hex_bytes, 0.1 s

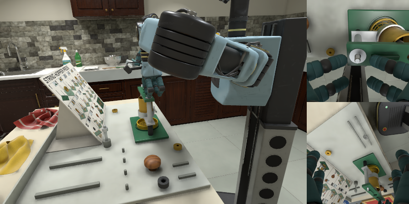R -29 127 976, -8 97 -25, 95 0 -31, 112, tips 18 -66 131, 19 66 131, -19 66 131, -19 -66 131. L -8 202 608, 4 100 1, -22 0 98, 27, tips 18 22 108, 19 -21 109, -19 -21 109, -19 21 109. Base. Camera 377, -1 34 94, 100 4 0

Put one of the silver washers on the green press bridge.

8008008008008008000008008008008008008008008008008008008007FF8007D3800800800BEE8008108088007F28008007E780280080C801800800800
